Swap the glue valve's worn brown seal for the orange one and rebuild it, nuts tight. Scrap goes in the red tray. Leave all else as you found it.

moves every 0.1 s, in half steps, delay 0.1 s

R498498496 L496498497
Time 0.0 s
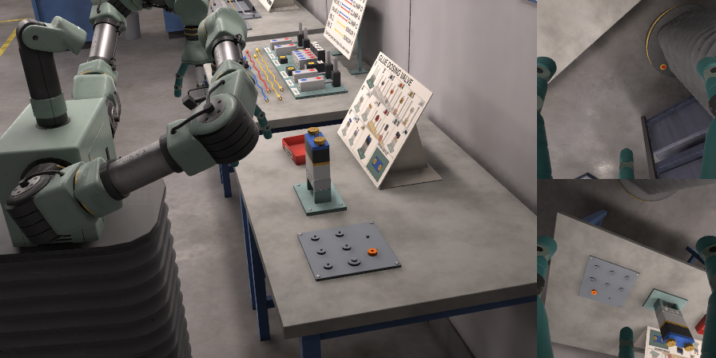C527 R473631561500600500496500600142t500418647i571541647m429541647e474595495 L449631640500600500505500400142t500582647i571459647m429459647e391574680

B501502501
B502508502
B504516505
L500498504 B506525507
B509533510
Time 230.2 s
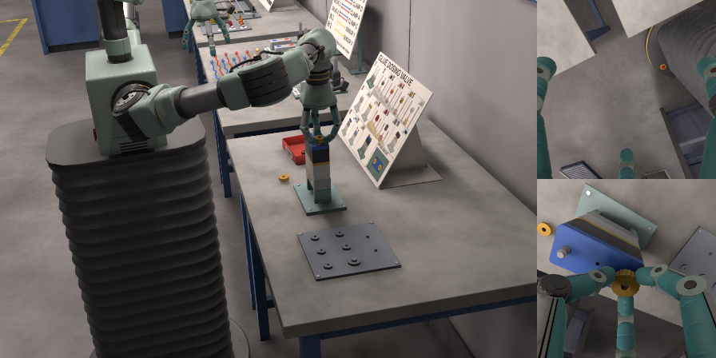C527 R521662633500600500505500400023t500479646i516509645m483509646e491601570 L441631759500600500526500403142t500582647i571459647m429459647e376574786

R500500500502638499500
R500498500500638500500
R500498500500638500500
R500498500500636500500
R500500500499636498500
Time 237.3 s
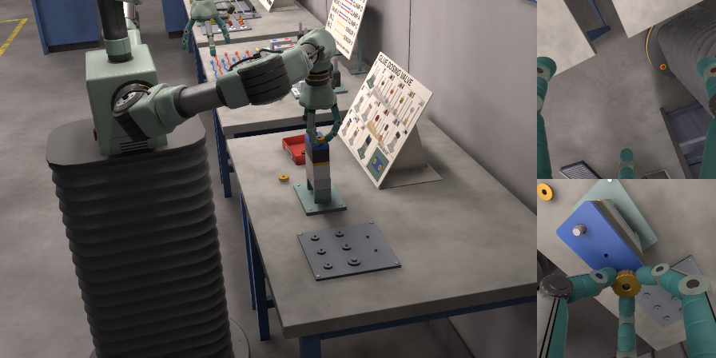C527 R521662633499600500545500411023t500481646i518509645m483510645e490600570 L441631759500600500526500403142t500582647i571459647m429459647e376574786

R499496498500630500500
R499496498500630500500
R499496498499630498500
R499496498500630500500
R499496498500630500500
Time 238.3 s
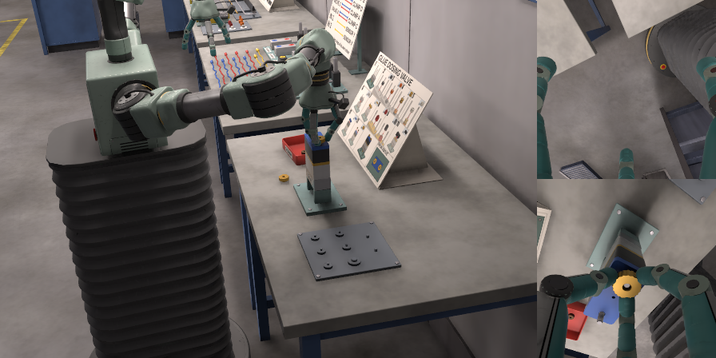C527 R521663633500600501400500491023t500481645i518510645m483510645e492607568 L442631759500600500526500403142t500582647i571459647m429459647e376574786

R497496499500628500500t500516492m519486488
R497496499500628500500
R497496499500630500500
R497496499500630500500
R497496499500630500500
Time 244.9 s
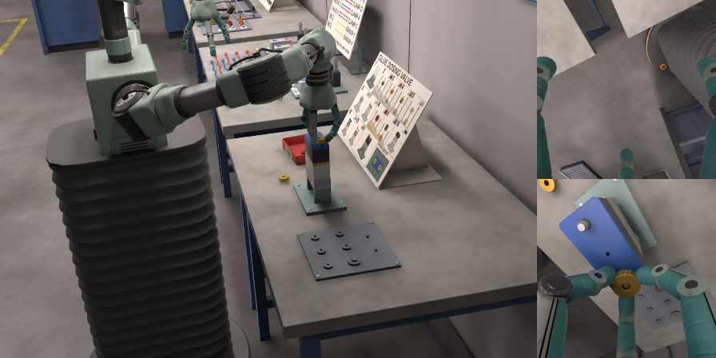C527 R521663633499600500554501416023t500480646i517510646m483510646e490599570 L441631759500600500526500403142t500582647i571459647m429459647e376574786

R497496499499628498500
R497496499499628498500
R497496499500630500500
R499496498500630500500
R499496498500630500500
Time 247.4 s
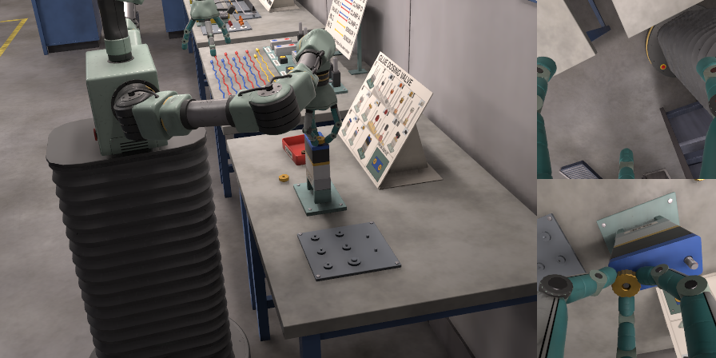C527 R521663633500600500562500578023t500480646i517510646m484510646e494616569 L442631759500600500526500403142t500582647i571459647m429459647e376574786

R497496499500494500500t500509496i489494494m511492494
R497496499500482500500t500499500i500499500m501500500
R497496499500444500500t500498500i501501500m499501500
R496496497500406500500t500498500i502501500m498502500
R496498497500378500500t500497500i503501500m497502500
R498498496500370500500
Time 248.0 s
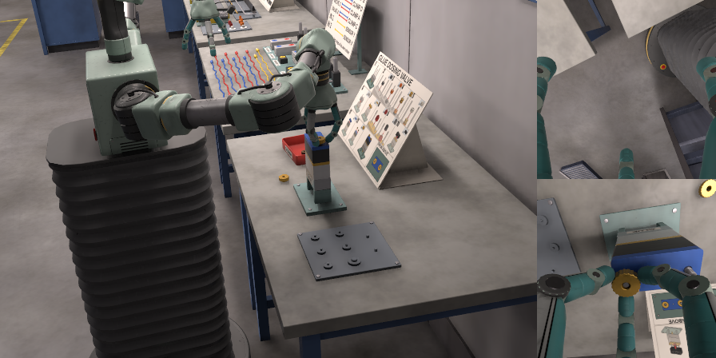C527 R521663633500600500539500592028t500477646i519511646m481510646e494614569 L442631759500600500526500403142t500582647i571459647m429459647e376574786

R499498498500366500500
R499498498500366500500t500499500i502501500m498501500
R497498499500366500500t500499500m498501500
R497498499500366500500t500498500i502501500m498501500
R497498499500366500500
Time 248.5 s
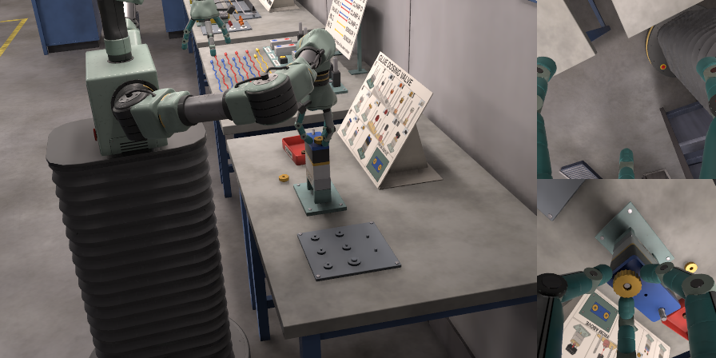C527 R521663633500600500444500583034t500475646i522512646m478512646e493610569 L442631759500600500526500403142t500582647i571459647m429459647e376574786

R497496499500366500500i501501500m499501500
R497496499500368500500
R499498498500366500500
R499498498500366500500
R499498498500366500500
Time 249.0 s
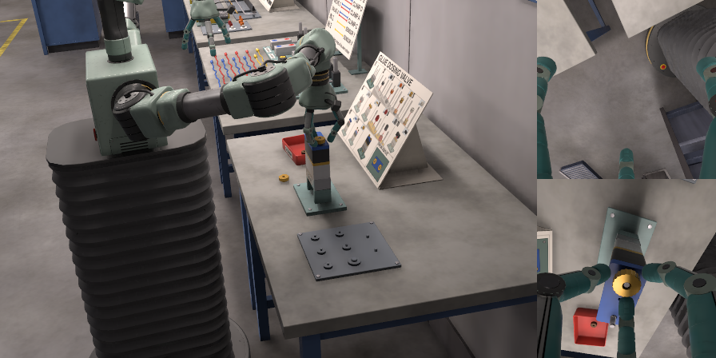C527 R521663633500600500400500497038t500473646i523513646m477514646e492606569 L441631759500600500526500403142t500582647i571459647m429459647e376574786

R497496499500368500500
R496498497502368499500
R496498497502366499500
R498498496500366500500
R499498498500366500500
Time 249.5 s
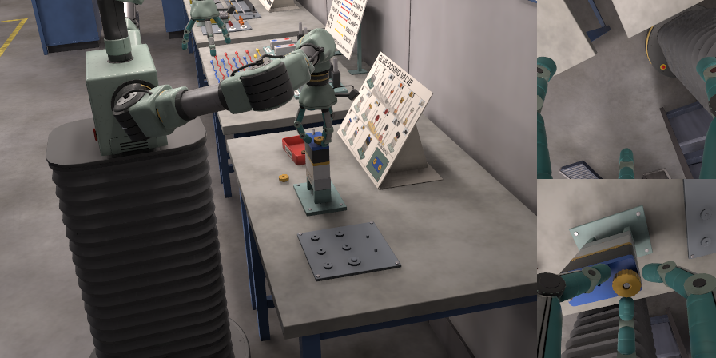C527 R521663633500600500449500414038t500473646i523513646m477514646e491603569 L442631759500600500526500403142t500582647i571459647m429459647e376574786

R499496498500366500500
R497498499500366500500
R497498499500366500500
R497498499500366500500
R499496498500366500500
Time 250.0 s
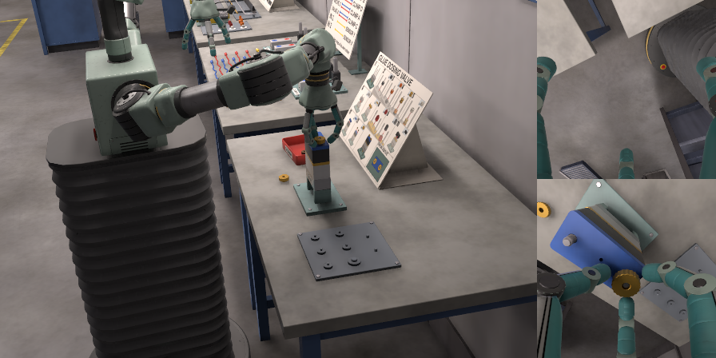C527 R521663633500600500546500411038t500473646i523513646m477514646e490600570 L442631759500600500526500403142t500582647i571459647m429459647e376574786

R499496498500366500500
R497498499500368500500
R497498499500368500500
R497498499500374500500
R499498498500410500500
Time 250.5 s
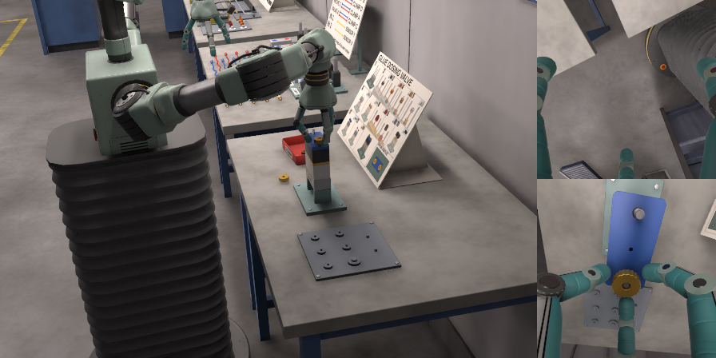C527 R521663633500600500600500491038t500473646i523513646m477514646e490598570 L441631759500600500526500403142t500582647i571459647m429459647e376574786

hold
hold
hold
R496498497500500500500
Rt500503500i497498500m503498500
Rm504498500
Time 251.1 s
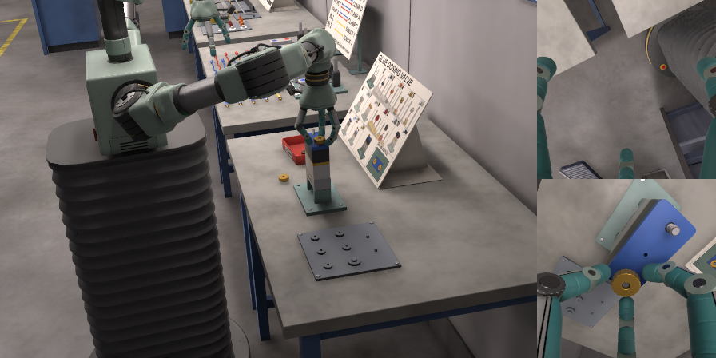C527 R521663633500600500595500530038t500473646i523513646m477514646e489597570 L442631759500600500526500403142t500582647i571459647m429459647e376574786

R499498498500502500500t500504500i496498500m504498500
R499498498500506500500t500504500i496498500m504498500
R499498498500514500500m503498500
R497498499500530500500t500503499i495497498m505497498
R497498499500548500500t500509496i488493494m512493494
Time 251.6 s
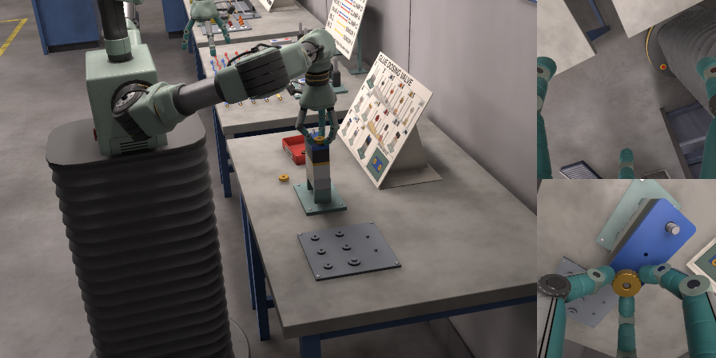C527 R521663633500600500596500527028t500478646i519511647m481511647e489597570 L441631759500600500526500403142t500582647i571459647m429459647e376574786

R497498499500578500500t500515493i480489489m519489489
R497496499500604500500t500511495i484492492m515490492
R497496499500622500500
R497496499500628500500e503506501
R497496499500630500500t500513494i482492490m516488490
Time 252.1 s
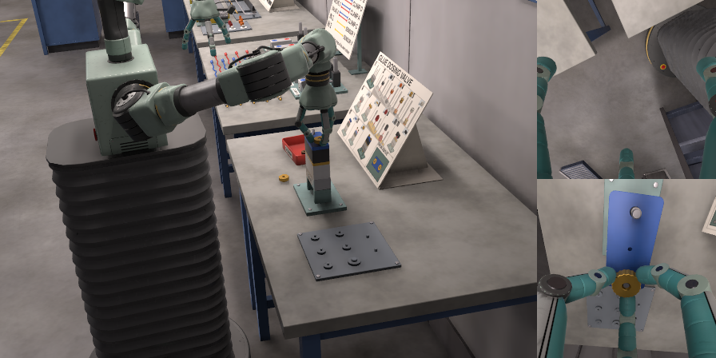C527 R521663633499600500595500468024t500479645i518509646m483511646e490598570 L442631759500600500526500403142t500582647i571459647m429459647e376574786

R497496499500630500500t500514493i480491489m518487489
R497496499499630498500t500516492i478490487m520486487
R497496499499630498500
R497496499499630498500
R499496498502628499500
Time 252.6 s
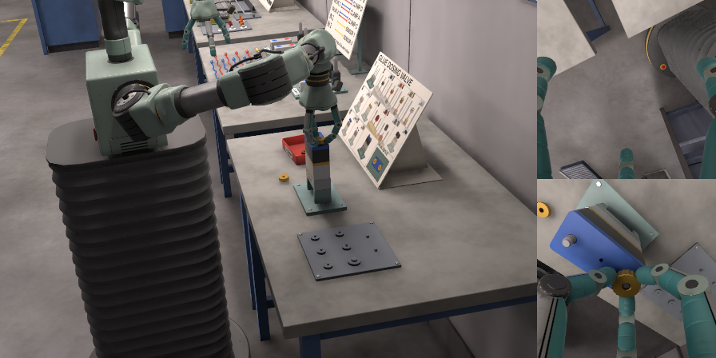C527 R521663633499600500527500404023t500480645i518509645m483510646e490600570 L442631759500600500526500403142t500582647i571459647m429459647e376574786

R499496498500628500500
R499496498500630500500
R499496498500630500500
R499496498500630500500
R499496498499630498500
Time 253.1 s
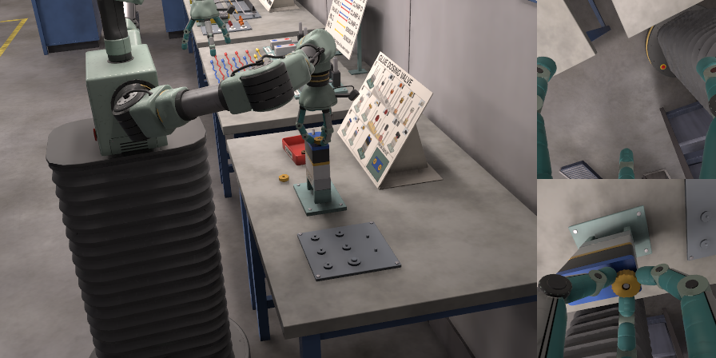C527 R521663633499600500436500424023t500480645i517509645m483510646e491604569 L441631759500600500526500403142t500582647i571459647m429459647e376574786

R499496498499630498500
R499496498499630498500
R499496498500630500500
R499496498500630500500e504510503
R499496498500630500500
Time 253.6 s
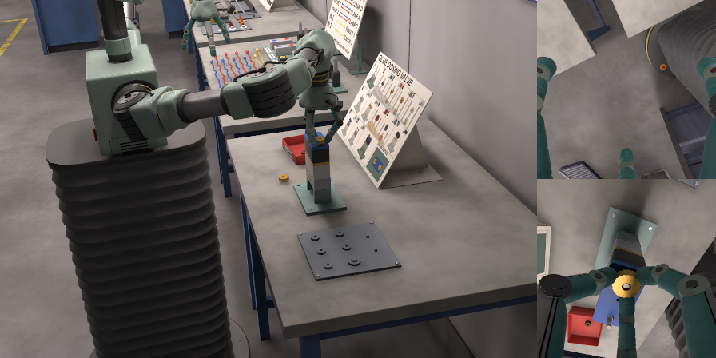C527 R521663633500600500401500510023t500480645i517510645m483510646e492607569 L441631759500600500526500403142t500582647i571459647m429459647e376574786

R499496498500628500500
R499496498500628500500
R499496498500630500500
R499496498500630500500
R497496499500630500500m520485487
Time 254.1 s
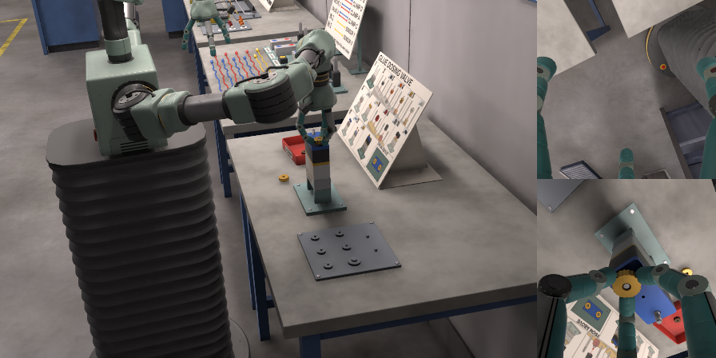C527 R521663633500600500452500588023t500480645i517510645m483510646e493610569 L441631759500600500526500403142t500582647i571459647m429459647e376574786

R496496497500630500500
R496496497500630500500
R498496496500622500500
R497496499500586500500
R497496499500544500500
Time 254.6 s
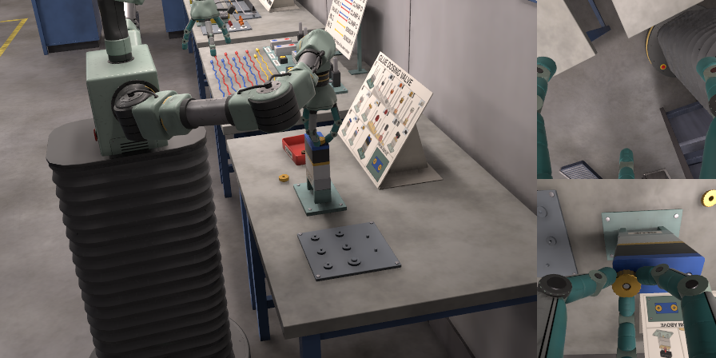C527 R521663633500600500546500589023t500480645i517509645m483510645e494615569 L442631759500600500526500403142t500582647i571459647m429459647e376574786

Rt500514494i480492490m517487489
Rt500510496i485495493m513489492
hold
Ri485494493
Rt500511495m514490492
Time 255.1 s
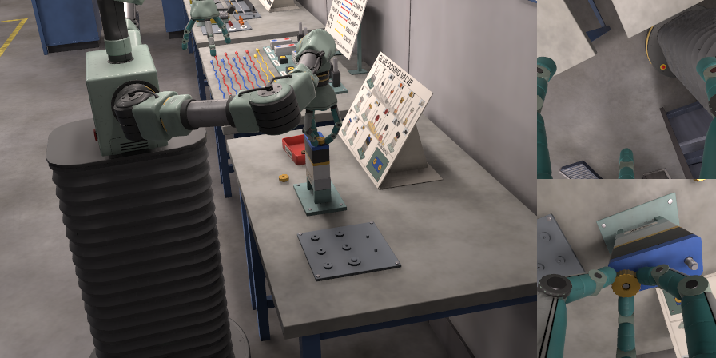C527 R521663633500600500562500578024t500479646i517510645m483509646e494616569 L442631759500600500526500403142t500582647i571459647m429459647e376574786

hold
R496494497
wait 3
R496496497500494500500t500505498i492496497m507495497
R497496499500482500500t500499500i499500500m501500500
R497496499500446500500t500498500i501501500m499501500
R497496499500408500500t500497500i502501500m498501500
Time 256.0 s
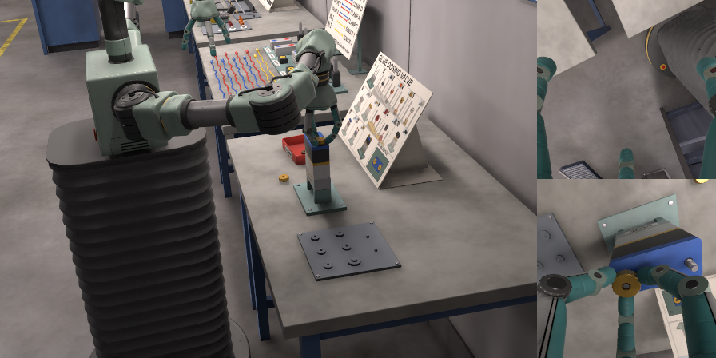C527 R521663633500600500559500581026t500479646i518511646m482510646e494616569 L442631759500600500526500403142t500582647i571459647m429459647e376574786

R499496498500378500500i503501499m498501499
R499496498500368500500
R499498498500366500500i502501500m498501500
R497498499500366500500t500498501i502501501m498502501
R496498497500366500500i502501501
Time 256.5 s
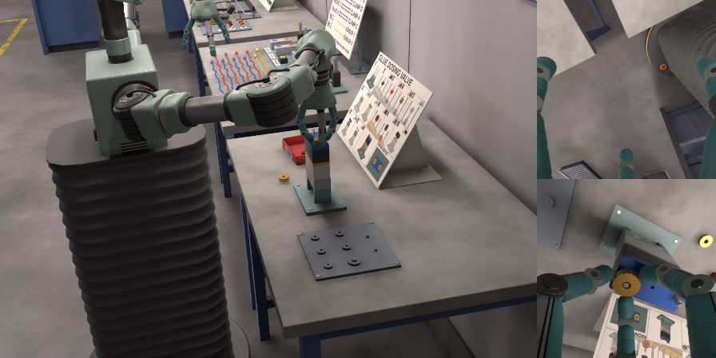C527 R521663633500600500480500598032t500476646i521512645m479511646e493611569 L441631759500600500526500403142t500582647i571459647m429459647e376574786

R497498499502366499500t500498501i502501501
R497498499502368499500m499501500
R499498498500368500500t500499500
R498496496500368500500i501500500
R499496498500366500500
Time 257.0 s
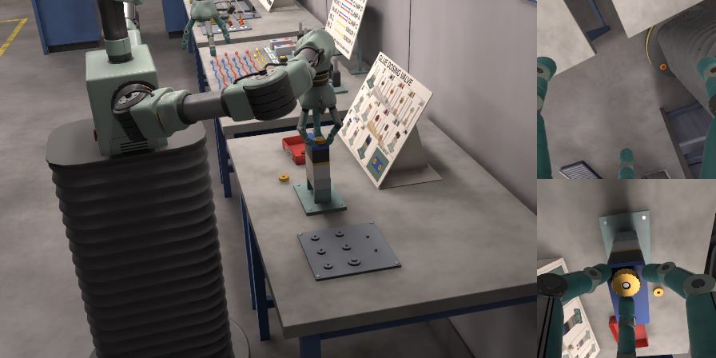C527 R521663633500600500407500536036t500474647i523513647m477513647e492608569 L441631759500600500526500403142t500582647i571459647m429459647e376574786

R497498499500366500500
R497498499500366500500
R497498499500366500500
R499496498500366500500
R499496498502366499500
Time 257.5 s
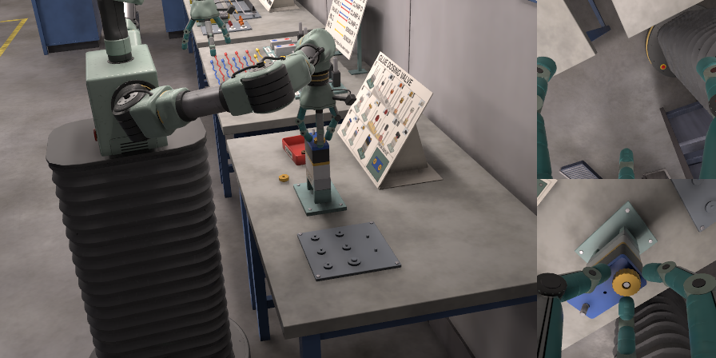C527 R521663633500600500420500440037t500473647i523513647m477513647e491604569 L441631759500600500526500403142t500582647i571459647m429459647e376574786

R498496496500366500500
R496498497500366500500
R497498499500366500500
R497498499500366500500
R499498498500368500500
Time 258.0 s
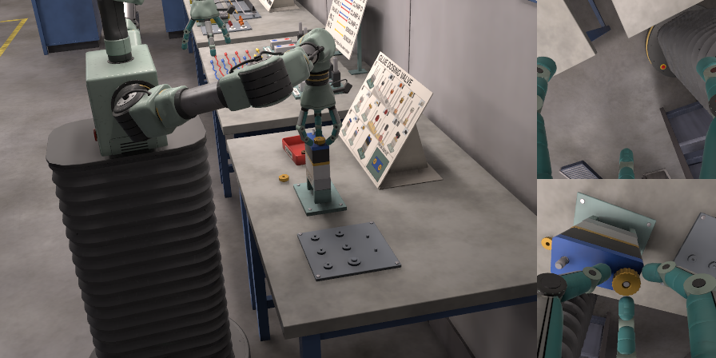C527 R521663633500600500508500400037t500473647i523513647m477513647e491601569 L441631759500600500526500403142t500582647i571459647m429459647e376574786

R499498498500368500500
R499498498501366502500
R497498499500366500500
R497498499500366500500
R497496499500366500500
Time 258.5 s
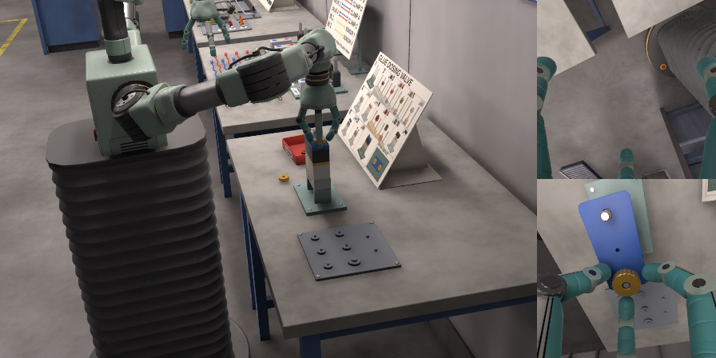C527 R521663633500600500588500453037t500473647i523513647m477513647e490599570 L441631759500600500526500403142t500582647i571459647m429459647e376574786

R499496498500374500500
R499496498500412500500
R497498499500454500500
hold
hold
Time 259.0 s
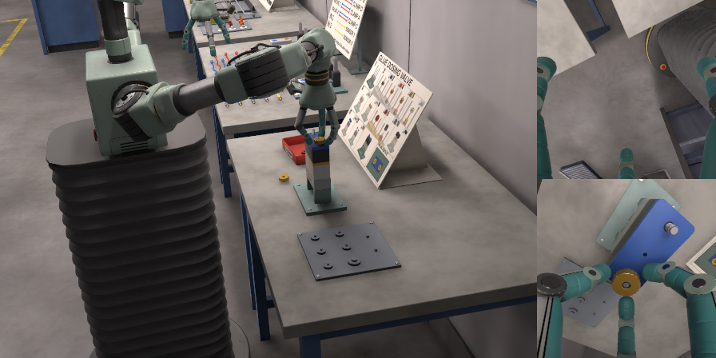C527 R521662633500600500596500529037t500473647i523513647m477513647e489597571 L441631759500600500526500403142t500582647i571459647m429459647e376574786

hold
Rt500504500i496498500m503498500
R498498496500502500500t500505500m504498500
R498498496500508500500t500505500i496498500m504498500
R499498498500516500500t500504500i496498500m504498500
R499498498500530500500t500506498i492495497m507496497
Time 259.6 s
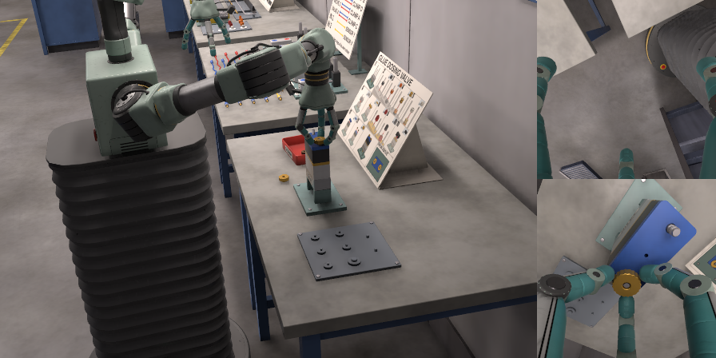C527 R521663633500600499596500529029t500478647i520512647m480512647e489597570 L441631759500600500526500403142t500582647i571459647m429459647e376574786

R497498499500548500500t500515493i481489490m519489490
R497498499502578499500t500521489i475486484m525485484e502500504
R497496499502608499500t500519491i477488486m522487487
R497496499502626499500t500518491m521487487
R497496499500634500500i477488486
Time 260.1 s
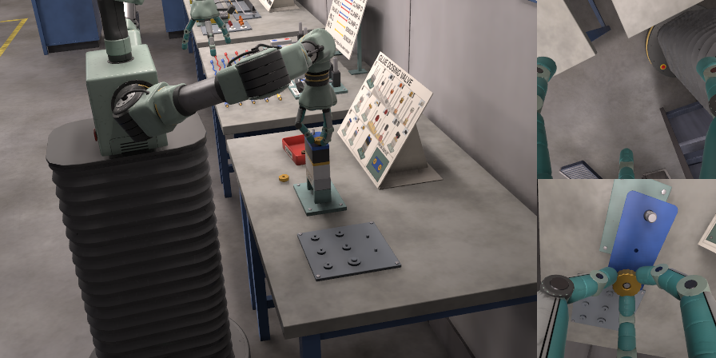C527 R521663633500600500599500486023t500481646i517509646m484510646e489597570 L442631759500600500526500403142t500582647i571459647m429459647e376574786

R499496498500634500500t500519490i475487484m523485485
R499496498500636500500
R499496498500636500500
R497496499500636500500
R497496499500634500500
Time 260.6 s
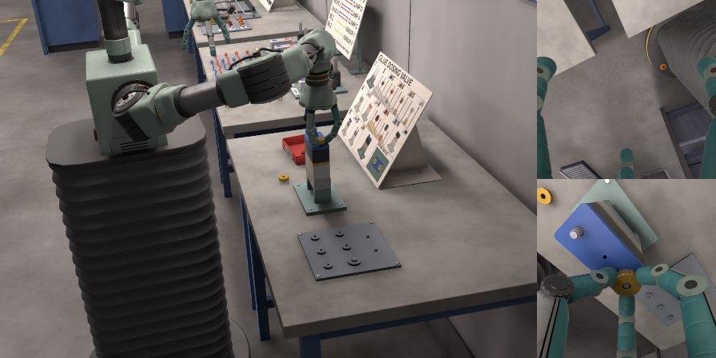C527 R521663633500600500541500409023t500481646i517509646m483510646e490600570 L441631759500600500526500403142t500582647i571459647m429459647e376574786

R497496499499634498500
R497496499499634498500
R497496499500636500500
R497496499500636500500
R496496497500632500500
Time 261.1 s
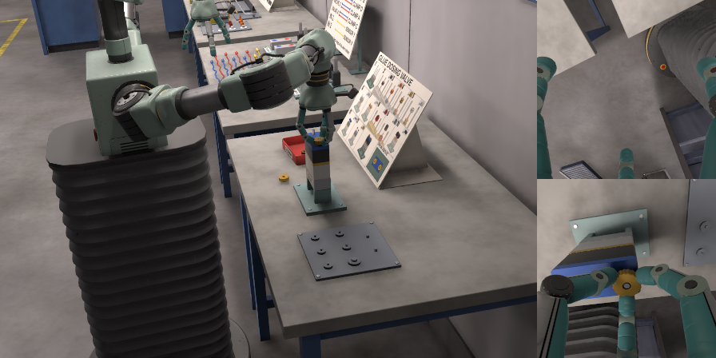C527 R521663633500600500444500417023t500481646i517510646m484510646e491603569 L442631759500600500526500403142t500582647i571459647m429459647e376574786

R496496497500612500500
R496496497500588500500
R497496499500572500500
R497496499500564500500
R497496499500564500500t500515492i480489488m519489488
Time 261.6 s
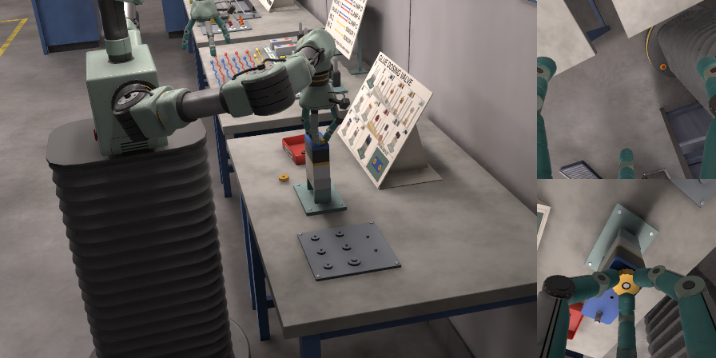C527 R521663633500600500402500482016t500484645i514508644m486508644e492605569 L442631759500600500526500403142t500582647i571459647m429459647e376574786

R497496499500562500500t500514493i481490489m518489489
R497496499500564500500i482491490m517490490
R497496499500564500500t500514494m516489490
R497498499500564500500t500513494i482492490m515490491
R497498499500562500500t500512494i484493491m514490491
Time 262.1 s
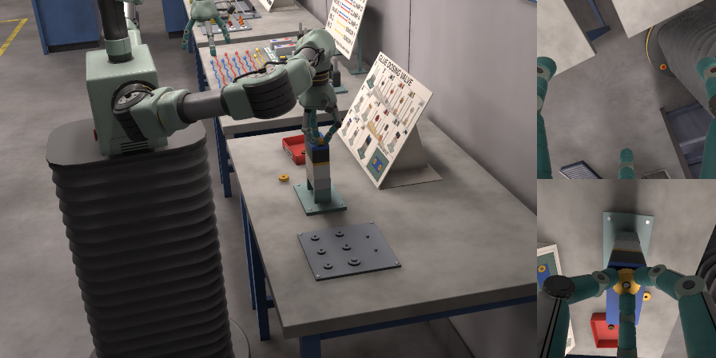C527 R521663633500600500405500530019t500482645i516508645m486509645e492607569 L442631759500600500526500403142t500582647i571459647m429459647e376574786

R499498498500562500500t500511495i486494493m512492493
R499498498500564500500t500510496i487494494m511492494
R497498499500564500500
R497500499500564500500t500511495i485493493m513491493
R496500497500562500500i485494493m512491494
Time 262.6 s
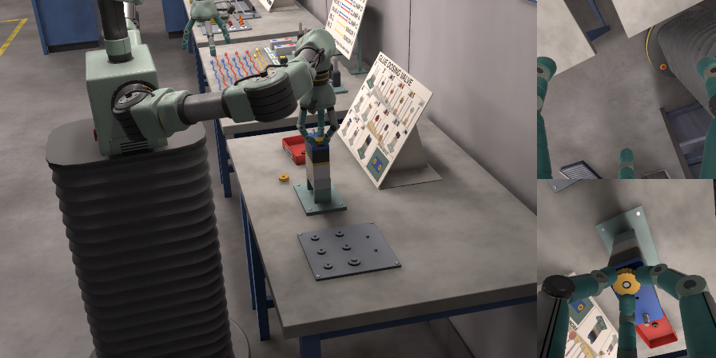C527 R521662633500600500429500571022t500481646i517508646m484510646e493609569 L441631759500600500526500403142t500582647i571459647m429459647e376574786

R496500497500564500500t500511495i485495493m510491494
R497500499500564500500e503502505
R497500499500564500500t500510495i486496494m510491494
R497500499500564500500
R496500497500562500500t500511495i485496493m510489494
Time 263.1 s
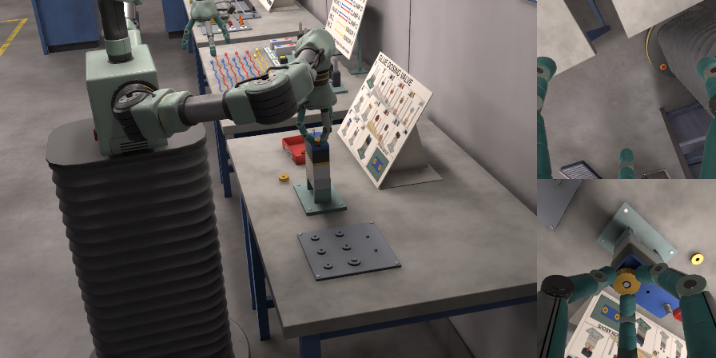C527 R521662633500600500470500595024t500480646i518508646m484511646e493610569 L442631759500600500526500403142t500582647i571459647m429459647e376574786

R496500497500550500500t500514494i481495491m513487492
R496500497500536500500t500517492i477493488m516485489
R497500499500526500500m516484489
R497498499500522500500t500517492i476494488m516483489
R497498499500522500500i476495488m515482489
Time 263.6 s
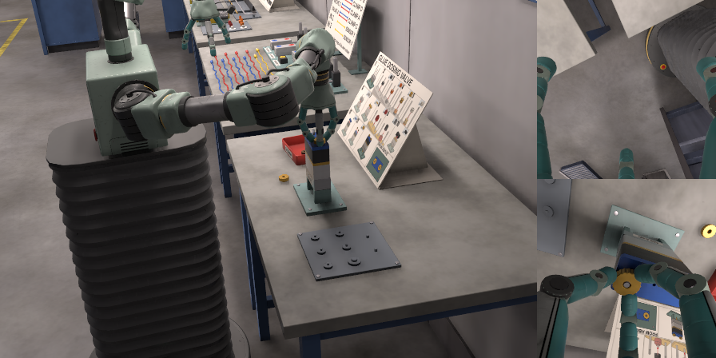C527 R521663633500600500504500600023t500480646i519507646m485513646e493612569 L442631759500600500526500403142t500582647i571459647m429459647e376574786

R497498499500522500500m515481488
R499500498500522500500
R499498498500522500500i477498489m514480488
R501498497500522500500i477500490m513479489
R501498497500522500500
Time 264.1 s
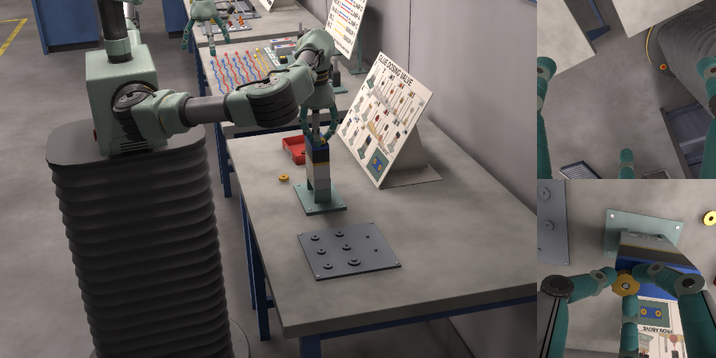C527 R520663633500600499519501598023t500480646i518505645m485514646e494612569 L441631759500600500526500403142t500582647i571459647m429459647e376574786

R501498497502522499500i477501489m513477488
R501498497502526499500
R501498497500538500500i476502489m512476488
R499498498500496500500
Ri476503490m512475488
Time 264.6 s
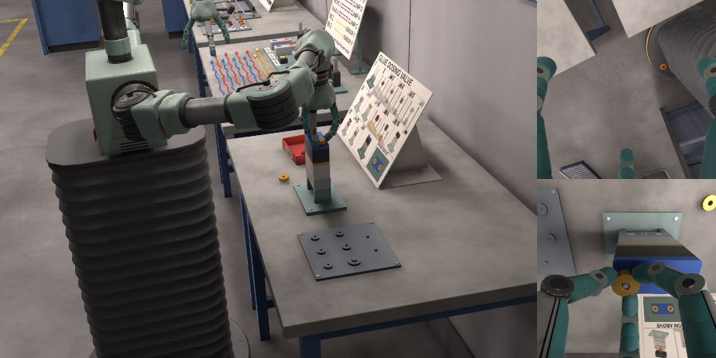C527 R520663633500600500537500593023t500480646i517505645m484514646e494613569 L441631759500600500526500403142t500582647i571459647m429459647e376574786

hold
hold
hold
R499498498500500500500t500517492i477501490m516476487
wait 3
R501498497t500515493i481501492m514479489
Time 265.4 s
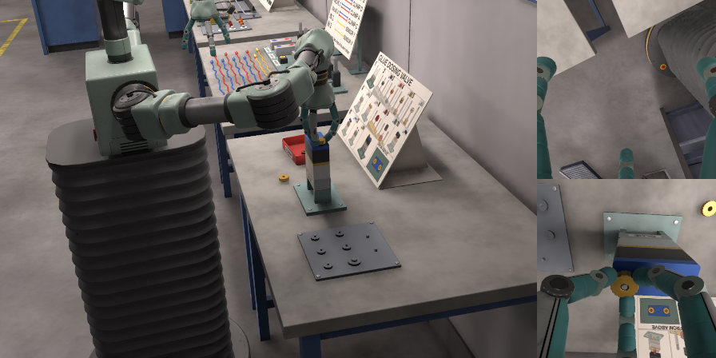C527 R520663634500600500529500596023t500480646i515508645m481512646e494613569 L441631759500600500526500403142t500582647i571459647m429459647e376574786

R503496496t500506497i493499497m507492496
R503486496t500499500i501500500m499500500
R501476497t500498500i501501500m498501500
R497462504500492500500t500497500i501503500m497500500
R489458513500478500500t500496500i502503499m496501500
R476464531500450500500t500493500i507505500m494503500
R464474547500424500500t500494500i507505501
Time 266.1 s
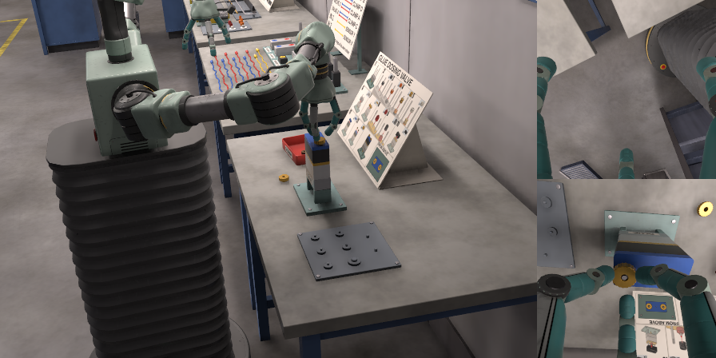C527 R520658634500600500525500597029t500476646i518510646m479513646e494610570 L442631759500600500526500403142t500582647i571459647m429459647e376574786

R457482563500398500500i506504501m497501500
R453488569500384500500t500498500
R453492572500374500500
R453496569500370500500
R454500566501370502500
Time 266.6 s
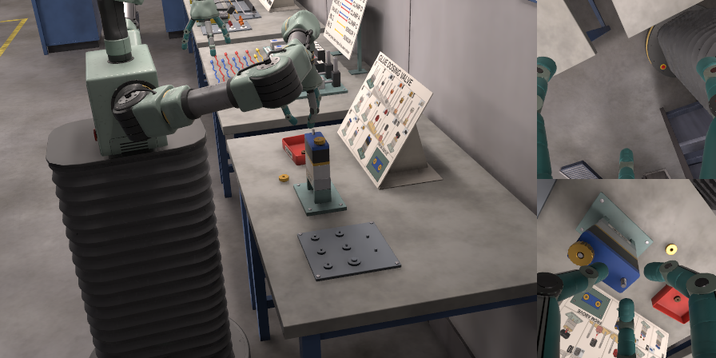C527 R512654647500600499454501589043t500470646i525514646m474515646e496604579 L441631759500600500526500403142t500582647i571459647m429459647e376574786

R455508563501370502500
R458518560501370502500
R459530559500370500500
R463546552503370501500
R467562548503372501500
